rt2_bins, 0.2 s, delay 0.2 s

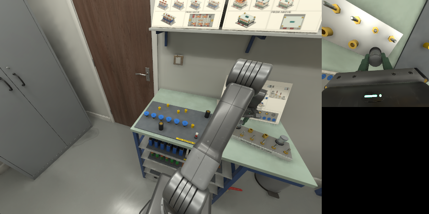R 618 -267 950, 0 0 -100, -33 95 0, 34. Base. Camera -88 30 1533, 73 28 -63, 36 -93 0

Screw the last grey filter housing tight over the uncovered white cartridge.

0 128 128 128 128 128 112 147 128 128 128
